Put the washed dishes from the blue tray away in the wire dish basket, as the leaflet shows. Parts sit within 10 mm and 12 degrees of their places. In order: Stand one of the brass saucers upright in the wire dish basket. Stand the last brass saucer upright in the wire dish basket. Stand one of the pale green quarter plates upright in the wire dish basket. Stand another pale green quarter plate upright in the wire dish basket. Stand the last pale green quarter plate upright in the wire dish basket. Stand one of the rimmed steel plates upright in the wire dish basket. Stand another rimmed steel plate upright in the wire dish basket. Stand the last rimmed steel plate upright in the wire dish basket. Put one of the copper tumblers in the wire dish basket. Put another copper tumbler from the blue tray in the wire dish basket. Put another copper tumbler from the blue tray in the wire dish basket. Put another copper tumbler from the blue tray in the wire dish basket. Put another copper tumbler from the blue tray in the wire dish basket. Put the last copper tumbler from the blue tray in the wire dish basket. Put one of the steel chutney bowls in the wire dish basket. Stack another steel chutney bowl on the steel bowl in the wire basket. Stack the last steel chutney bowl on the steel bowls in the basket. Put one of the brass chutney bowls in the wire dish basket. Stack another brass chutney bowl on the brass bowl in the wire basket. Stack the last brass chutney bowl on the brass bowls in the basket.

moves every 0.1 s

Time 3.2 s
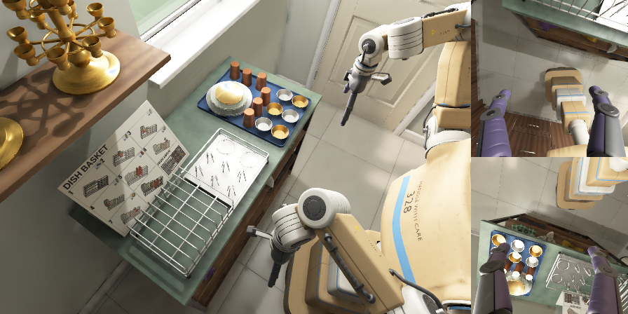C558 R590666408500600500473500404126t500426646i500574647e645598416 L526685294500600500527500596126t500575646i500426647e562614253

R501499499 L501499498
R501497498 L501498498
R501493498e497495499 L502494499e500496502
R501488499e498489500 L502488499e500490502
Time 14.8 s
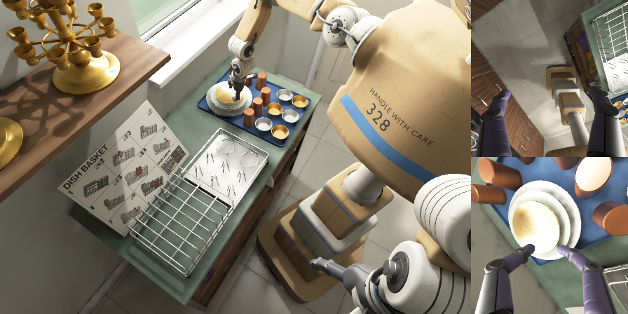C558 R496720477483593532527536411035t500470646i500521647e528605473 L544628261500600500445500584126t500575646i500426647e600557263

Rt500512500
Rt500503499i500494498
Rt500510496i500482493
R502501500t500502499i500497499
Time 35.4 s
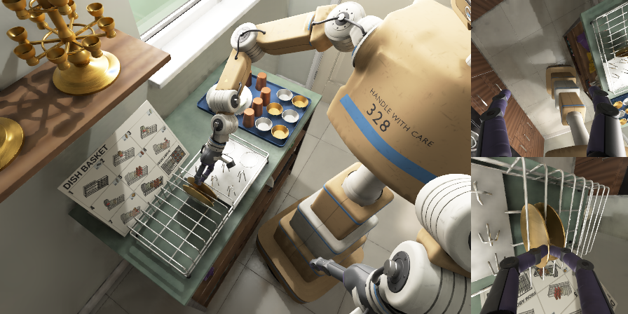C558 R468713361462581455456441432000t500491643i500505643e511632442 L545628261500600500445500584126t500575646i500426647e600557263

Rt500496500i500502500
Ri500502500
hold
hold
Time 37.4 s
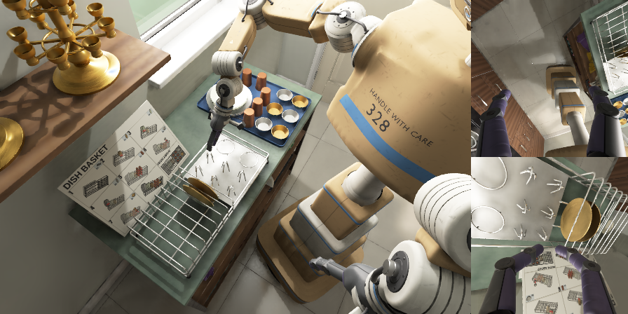C558 R479702395473592472472465410018t500482646i500517646e516614461 L544628262500600500445500584126t500575646i500426647e600557263

R515510551515489497500
R515510551515489498500
R514509550515490498500
R514509550514490498500
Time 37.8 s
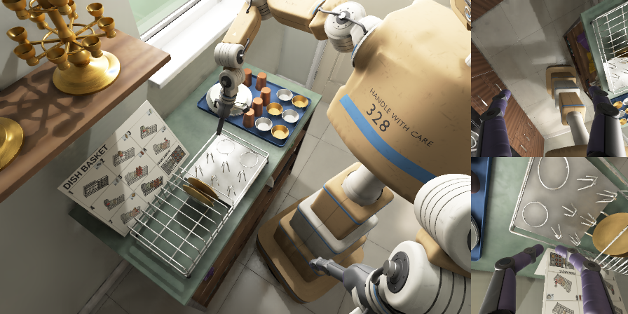C558 R485707418480597490487487402018t500482646i500517646e521610466 L545628262500600500445500584126t500575646i500426647e600557263

R514509550514489498500
R515509551515489498500
R515509550515490498500
R515510550515490498500
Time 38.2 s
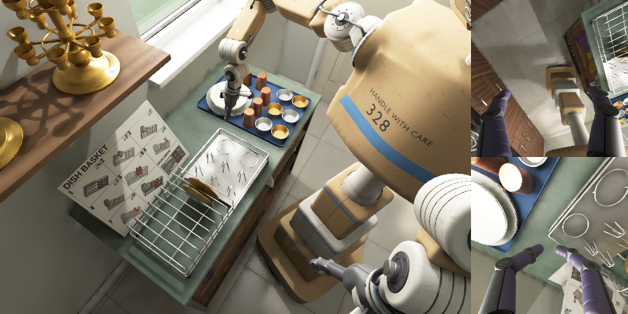C558 R490712441483598508503508400018t500482646i500517646e525607470 L545628262500600500445500584126t500575646i500426647e600557263

R514510549514490498500
R515511551514489498500
R515512548514490498500
R512516541512491499500
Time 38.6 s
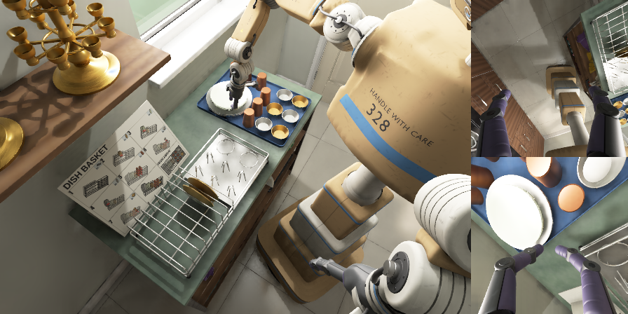C558 R496718462484596525519528406018t500482646i500517646e527606472 L545628262500600500445500584126t500575646i500426647e600557263

R509519531509493499500
R506516519506496500500
R504511511504498500500
R503505505502499500500
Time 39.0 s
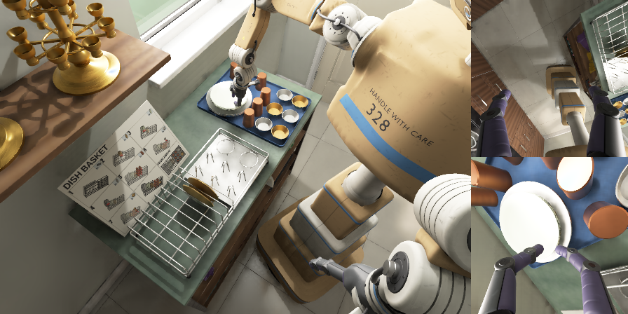C558 R498725472483593533526537411018t500482646i500517646e526610471 L544628262500600500445500584126t500575646i500426647e599557263

hold
hold
hold
R501510500
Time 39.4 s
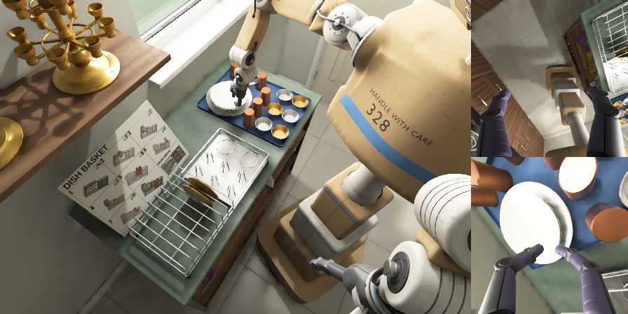C558 R499726473483593534526537411018t500482646i500517646e526611471 L545628261500600500445500584126t500575646i500426647e600557263

R500522500
R500525500500499501500
R500520500
R502514500
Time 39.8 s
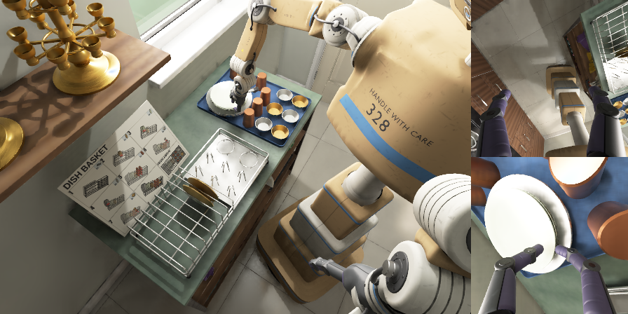C558 R498737473482593534527537411018t500482646i500517646e524618468 L544628262500600500445500584126t500575646i500426647e599557263

R502509500e495509492
R502506500t500506498i500491497
R501504498t500503500i500497500
R502503498t500509497i500487495
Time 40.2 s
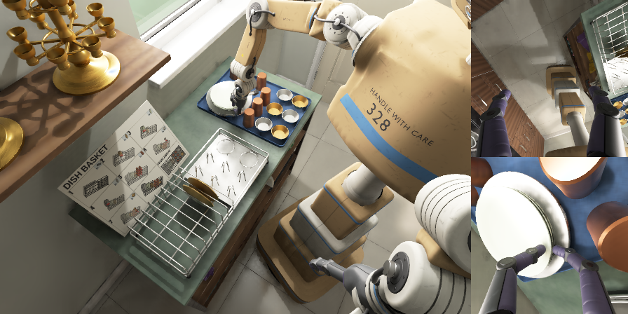C558 R498740473482592534527537411010t500486645i500513645e523621465 L544628261500600500445500584126t500575646i500426647e600557263

R501500500t500515493i500478489
Rt500517492i500475487
Rt500511495i500483492
Rt500511495i500482491
Rt500512495i500480490
Ri500479489
Rt500514494i500478488
Rt500515493i500476487
Rt500516492i500475486
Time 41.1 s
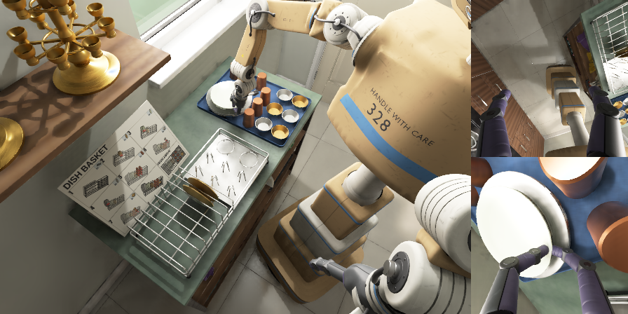C558 R498740473482592534527538411000t500491643i500508644e523622465 L545628261500600500445500584126t500575646i500426647e599557263

R501498500t500516492i500473485
R501492500t500517491i500472484
R502485500t500518491i500471483
R502480500t500519490i500470481
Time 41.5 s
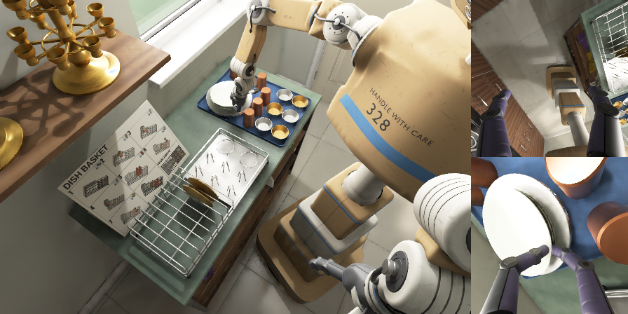C558 R498736473482592534527538411000t500492644i500507644e523619466 L544628262500600500445500584126t500575646i500426647e599557263

R501478500498500499500
R501472500497500499500t500521488i500469480
R501465501495500499500t500522487i500469479
R501462504492500497500t500523487i500468479
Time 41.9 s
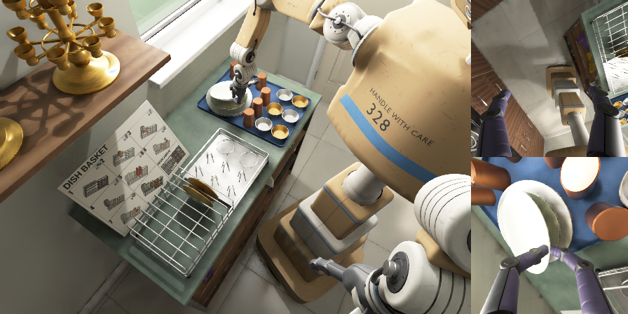C558 R498724474483594528527532409000t500492644i500505643e527609472 L544628261500600500445500584126t500575646i500426647e600557263

R499461506489500496500t500524486i500468478
R499464510486500495500
R498469512484500495500t500526485i500468478
R496473513482500495500
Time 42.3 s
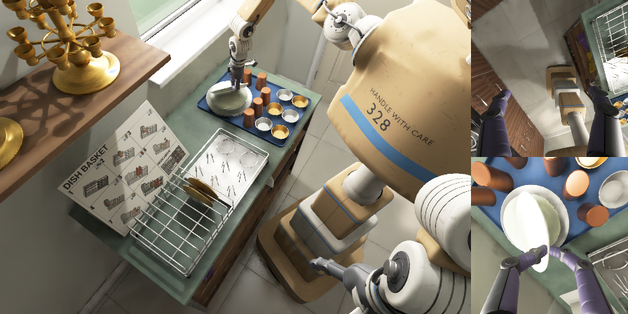C558 R497710477490599508529510405000t500491644i500505643e535595477 L545628262500600500445500584126t500575646i500426647e599557263

R496477514482500495500
R497480514482500495500
R497481513482500495500
R499476509483502495500
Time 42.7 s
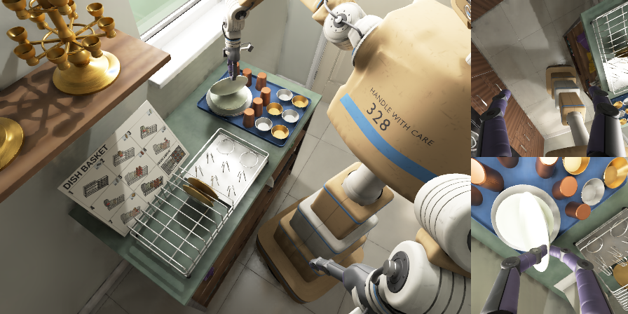C558 R495701482498598481528483406000t500491645i500505643e537593478 L544628262500600500445500584126t500575646i500426647e599557263

R500469502484504496500
R502459492488507499500
R505454481492509501500e523478507
R509456470494510501500
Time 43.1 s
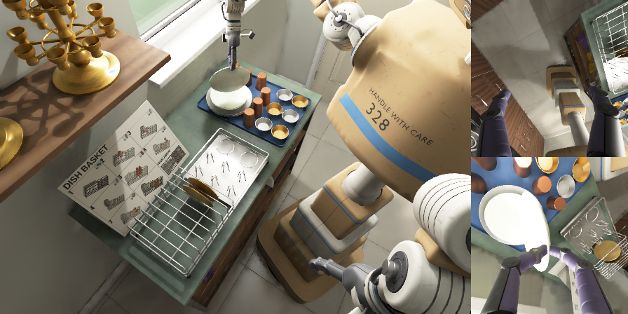C558 R496684477496594466517468407000t500491645i500505643e542586479 L544628261500600500445500584126t500575646i500426647e600557263

R510463461494510500500t500526483i500469479
R510475454494510500500
R510486449495509500500
R508490446495508500500
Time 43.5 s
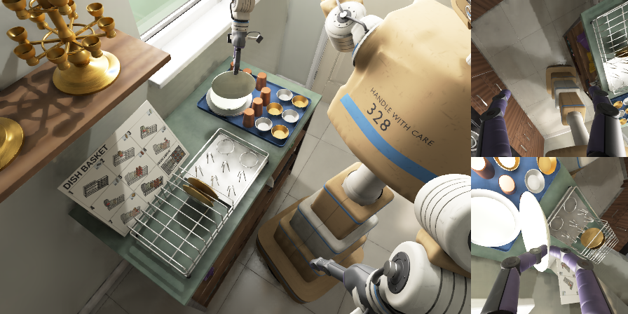C558 R499675457490592461504461408000t500492644i500505643e555581482 L545628262500600500445500584126t500575646i500426647e599557263

R505492446495508501500
R501492446494508501500
R497491445494509501500
R491491446494509501500
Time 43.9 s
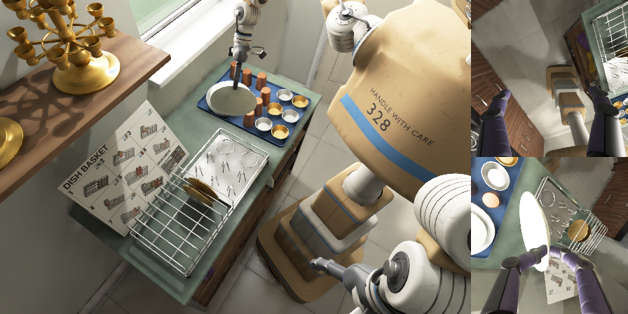C558 R498672434484588456493455411000t500492644i500505643e557584483 L545628261500600500445500584126t500575646i500426647e599557263

R487491449494509501500
R485491449494510501500
R484491449494510501500
R484491450495510501500
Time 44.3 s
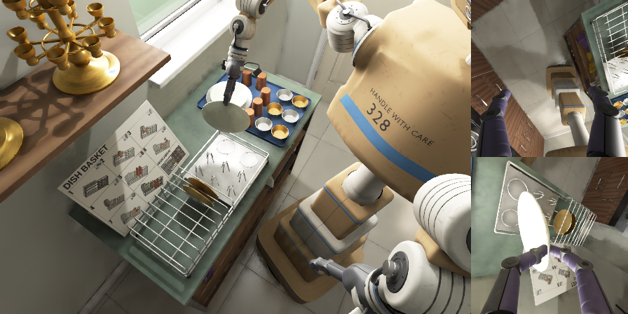C558 R490669412476584452481447417000t500492644i500505643e547589482 L544628262500600500445500584126t500575646i500426647e599557263

R484490449495510501500
R484490449494510501500
R484491450494510501500
R484492451495509502500
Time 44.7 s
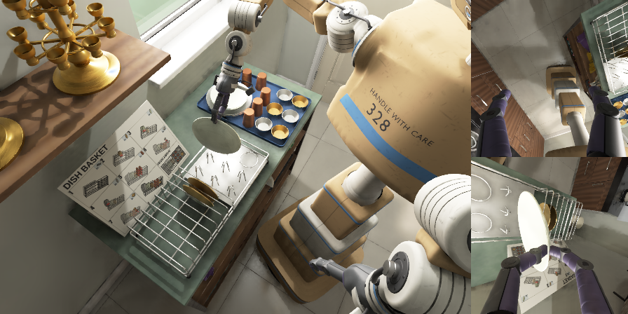C558 R482666390468580450469441425000t500492644i500505643e530598475 L544628261500600500445500584126t500575646i500426647e599557263

R482492450496508502500
R481493451496508501500
R479494450497507501500e461516457
R477495453498505501500e467513456
